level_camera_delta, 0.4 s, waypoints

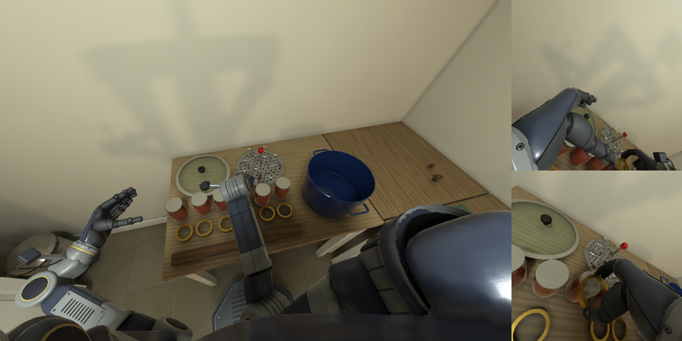R -61 608 359, 0 100 -1, 8 0 100, 63, tips 15 9 125, 24 87 125, 6 87 125, -10 42 56, -22 42 51. L -371 474 237, 81 7 58, 58 0 -82, 96, tips 15 12 123, 21 -104 125, 4 -106 126, -12 -107 122, -28 -104 102. Base. Camera 743, 0 79 61, 100 0 0

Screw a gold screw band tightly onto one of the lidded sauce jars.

R496502529500481500486t502535494i498483498m500481496r500500500l500500500 L500500499500500500500t500499501i500499500m500500500r500500500l500500500 B500500500
